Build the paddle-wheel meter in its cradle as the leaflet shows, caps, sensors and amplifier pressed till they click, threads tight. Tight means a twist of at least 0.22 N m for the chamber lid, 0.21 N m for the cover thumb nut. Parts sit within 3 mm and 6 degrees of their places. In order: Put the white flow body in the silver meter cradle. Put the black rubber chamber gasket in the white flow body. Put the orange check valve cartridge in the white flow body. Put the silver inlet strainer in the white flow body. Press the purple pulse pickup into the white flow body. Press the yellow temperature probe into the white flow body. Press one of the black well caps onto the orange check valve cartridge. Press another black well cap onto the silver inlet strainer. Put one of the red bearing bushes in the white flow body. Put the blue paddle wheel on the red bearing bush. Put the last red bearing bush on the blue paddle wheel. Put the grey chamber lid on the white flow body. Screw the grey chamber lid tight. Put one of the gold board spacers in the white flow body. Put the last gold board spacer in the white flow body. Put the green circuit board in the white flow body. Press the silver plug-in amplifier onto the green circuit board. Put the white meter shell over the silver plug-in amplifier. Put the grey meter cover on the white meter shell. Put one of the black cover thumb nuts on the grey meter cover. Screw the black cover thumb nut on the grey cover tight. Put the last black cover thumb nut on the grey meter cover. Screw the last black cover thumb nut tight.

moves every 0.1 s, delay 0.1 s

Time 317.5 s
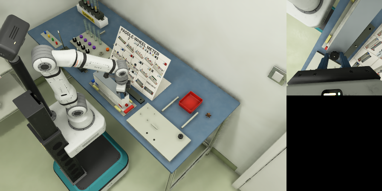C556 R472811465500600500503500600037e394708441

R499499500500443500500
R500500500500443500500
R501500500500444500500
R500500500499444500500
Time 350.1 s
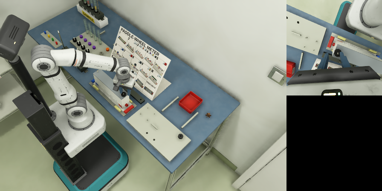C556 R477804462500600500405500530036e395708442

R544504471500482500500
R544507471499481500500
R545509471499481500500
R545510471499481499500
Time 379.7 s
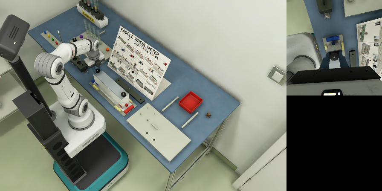C556 R430811508500600500585500553028e402708432

R501499500500534500500
hold
R500499500500502500500
hold
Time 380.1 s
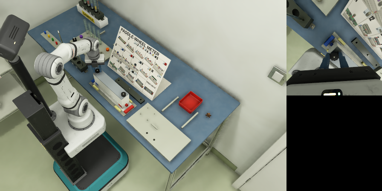C556 R430811508500600500600500505028e402708432

hold
R500499500500500500514
R500499500500500500508
hold
hold
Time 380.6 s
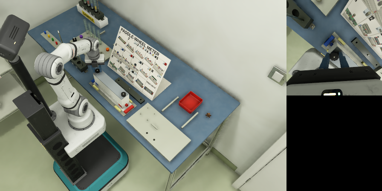C556 R430811509500600500600500505035e402708432

R500500499500496500500
R500500500500478500500
R500500500500457500500
R500499500500446500500
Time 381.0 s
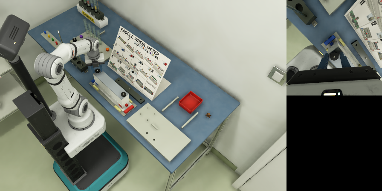C556 R430811508500600500597500525036e402708432

R500499500500444500500
R500500500500443500500
R500500500500443499500
R500500500500444499500
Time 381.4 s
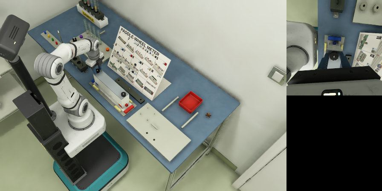C556 R430811508500600500549500587036e402708432

R500500500500444500500
R500500500499443500500
R500500500499443500500
R500500500500444500500
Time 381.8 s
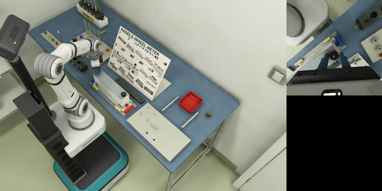C556 R430811508500600500470500596036e402708432

R500500500500444500500
R500500500500443500500
R500499500500443500500
R500500500500444500500
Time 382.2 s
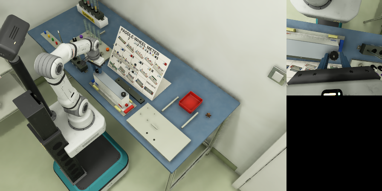C556 R430811508499600500411499545036e402708432

R500500500500444499500
R500500499499443499500
R500499500499443500500
R500500500500444500500
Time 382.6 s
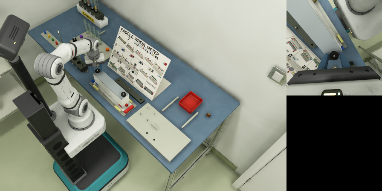C556 R430811508500600499406500466036e402708432

R501500500500444500500
R500500499500444500500
R500500500500443500500
R500500500500443500500
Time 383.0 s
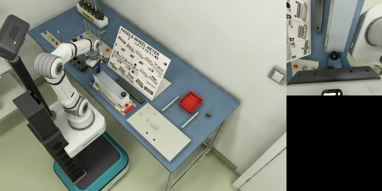C556 R430811508500600500459499409036e402708432

R500500500500444500500
R500500500500444500500
R500500500500443500500
R500499500500443500500
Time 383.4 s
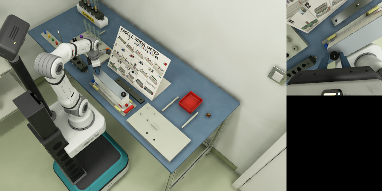C556 R430811508500600500538500407036e402708432

R500499500500447500500
R500500500500466500500
hold
hold
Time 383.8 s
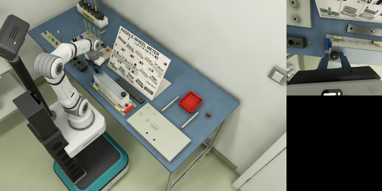C556 R430811508500600500584500445036e402708432

hold
R500500500500500500484
hold
hold
hold
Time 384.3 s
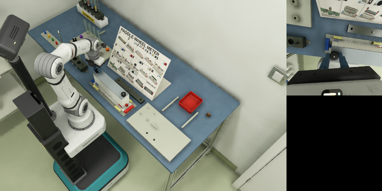C556 R430811508500600499584500446029e402708432

hold
hold
R500500500500500500490
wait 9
R500501500501522500500
R500501500501545500500
R500501500500556500500
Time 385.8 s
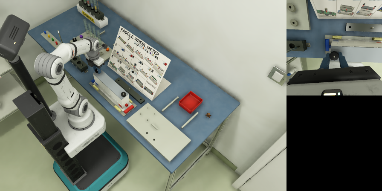C556 R430811508500600500571500430028e402708432

R500501500500557500500
R500501500500557500500
R500501500500557500500
R500501500500557500500
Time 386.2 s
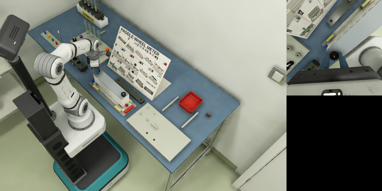C556 R430811508500600500499500400028e402708432

R500501500500557500500
R500501500500557500500
R500501500501557500500
R500501500501557500500
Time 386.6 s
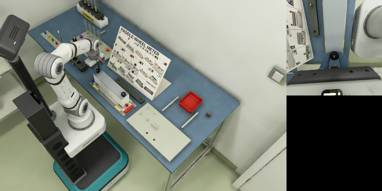C556 R430811508500600499427500431028e402708432

R500501500501557500500
R500501500500557500500
R500501500500557500500
R500501500501557500500
